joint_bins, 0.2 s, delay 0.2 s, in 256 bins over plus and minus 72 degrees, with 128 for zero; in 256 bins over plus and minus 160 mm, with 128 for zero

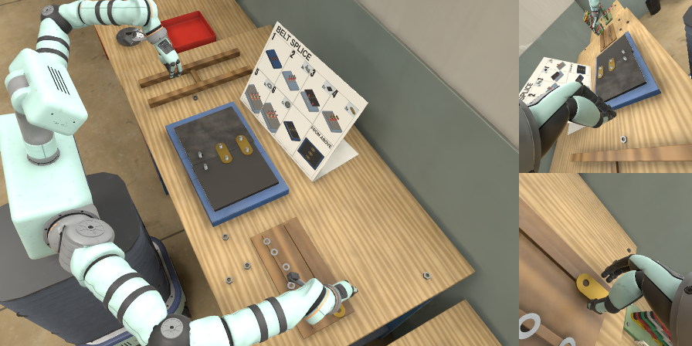R joints 73 94 -71 74 119 -48 8, 591 -544 884, 0 0 -100, 100 1 0, 46, tips 13 10 104, 18 68 105, 3 68 105. L joints 72 95 -42 112 144 -78 -7, 470 270 1004, -1 1 -100, -42 91 1, 0, tips 11 -40 102, 18 -37 104, 3 -41 105. Torso joints 159. Base. Camera 290 -717 1887, 25 50 -83, 90 -44 0

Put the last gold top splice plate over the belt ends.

126 128 129 128 131 129 123 144 128 128 128 128 128 128 128 128 128 128 128 128 128 128 128 128 0 128 128 128 128 128 128 128 128 128 128 128 128 128
